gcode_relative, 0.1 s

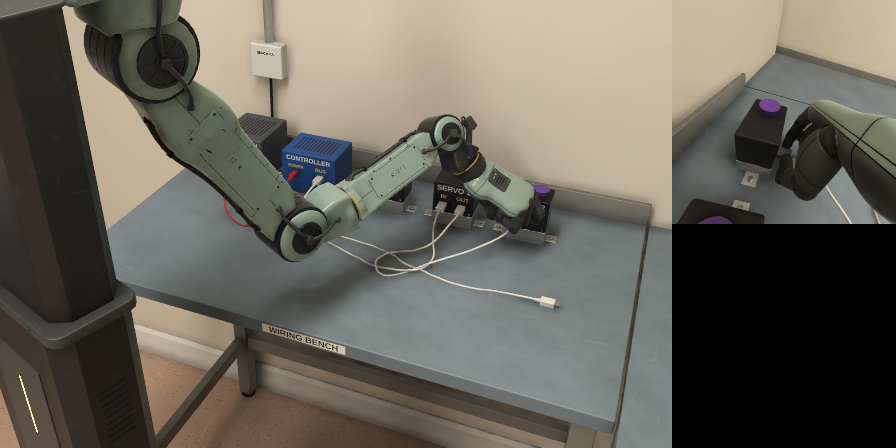R 737 -214 47, 36 5 -93, 18 -98 2, 1, tips 19 43 128, 24 73 132, 8 54 76, -14 52 68. Base. Camera -447 -807 861, 63 57 -54, 67 -74 0

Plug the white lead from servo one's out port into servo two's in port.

G91 G1 X-1.6 Y-0.5 Z0.0 A0.0 B-0.1 C0.3 S0.0
M100 (thumb) -3.8 -14.0 8.0
M100 (index) -3.9 13.0 10.0
M100 (base) 0.3 0.0 0.1
